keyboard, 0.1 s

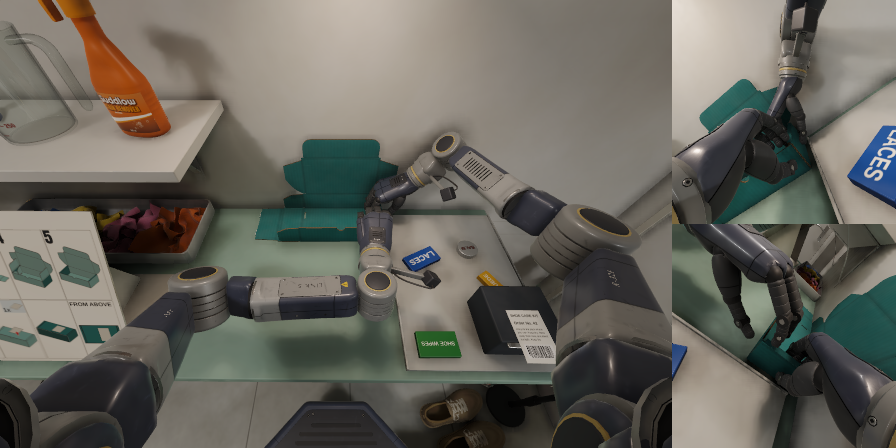R 125 533 489, -12 99 -1, -99 -12 -6, 3, tips 16 45 123, 21 64 125, 4 64 123, -12 63 121, -27 66 109. L 107 504 421, 7 77 63, -8 64 -77, 30, tips 15 -25 125, 21 -72 125, 4 -69 125, -12 -70 122, -27 -71 109. Base. Head 0 49. Camera 562, 0 75 66, 100 0 0

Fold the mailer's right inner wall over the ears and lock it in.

R> a1 x3 index 0 1 0 little -1 0 0 L> f2 w1 k1 x1
